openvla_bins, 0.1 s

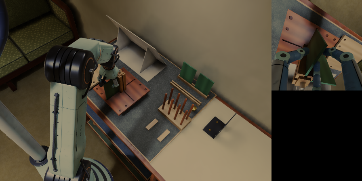R -139 -47 1062, -9 47 88, -66 -69 30, 35, tips 0 -29 146, 21 12 146, -21 12 146. Base. Camera 1876, 0 -56 -83

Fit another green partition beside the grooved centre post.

128 128 128 128 128 128 66 128 128 128 128 128 128 127 128 128 128 128 128
